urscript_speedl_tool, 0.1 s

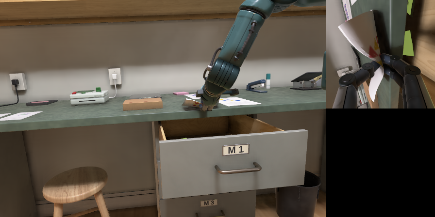R 140 126 732, -6 48 87, 3 88 -48, 0, tips 0 -7 121, 10 5 122, -10 5 122. Camera 336, -1 18 98, 100 5 0

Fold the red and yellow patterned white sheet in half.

speedl(in_tool([-0.002, -0.100, -0.022, -0.34, -0.02, 0.01]), a=5)
rq_move(255)
set_thumb([0.000, 0.000, 0.000])
set_index([0.000, 0.000, 0.000])
set_middle([0.000, 0.000, 0.000])
